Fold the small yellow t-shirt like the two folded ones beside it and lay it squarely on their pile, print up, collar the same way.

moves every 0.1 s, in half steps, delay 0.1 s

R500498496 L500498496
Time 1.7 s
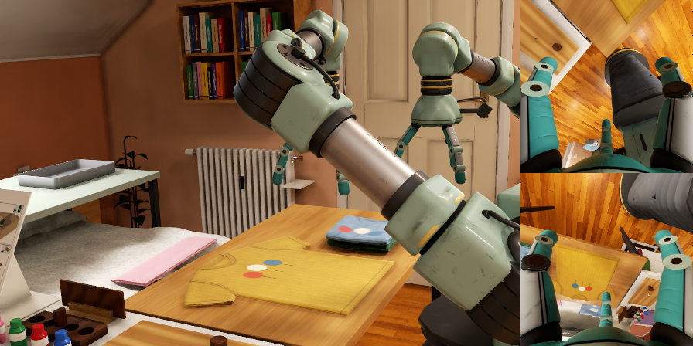C512 R583568552500600500432499427142t500418647i571541647m429541647e642538574 L524561515500600500569500573142t500582647i571459647m429459647e505515448

R500492496 L500492496
R500478496e497482501 L500478496e501484503
R499458497e498462499 L499460497e501466503
R499440497e497444498 L501442498e502448504
R500432496e497436498 L502432497e504440505
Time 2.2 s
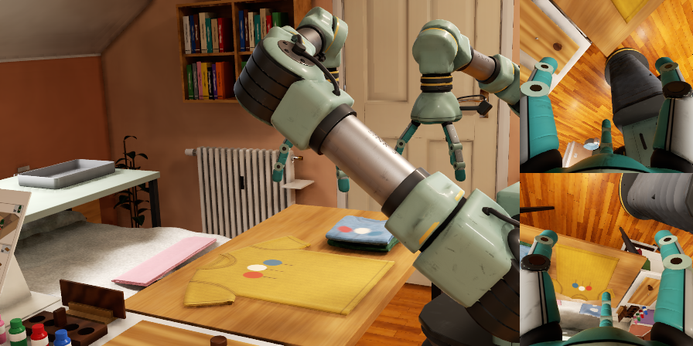C512 R583565552500600499432499427142t500418647i571541647m429541647e642536574 L524559515500600500569500573142t500582647i571459647m429459647e505513448

R500432496e497438498 L502432497e502440504
R502442497e497444501 L500440496e498446503
R501458498e497460505 L499458497e493458503
hold
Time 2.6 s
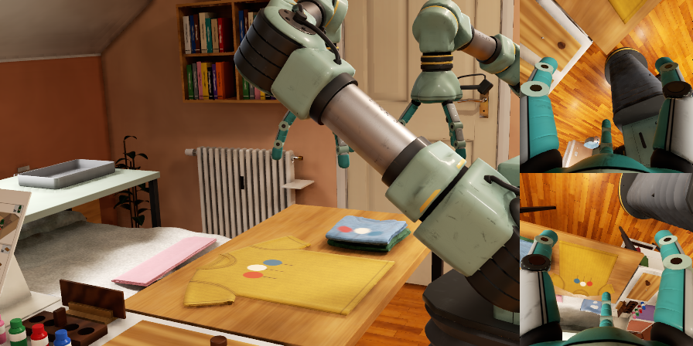C512 R583555552500600499432499427142t500418647i571541647m429541647e642526574 L524549515500600500569500573142t500582647i571459647m429459647e505503448

L499492497
hold
hold
R500496496
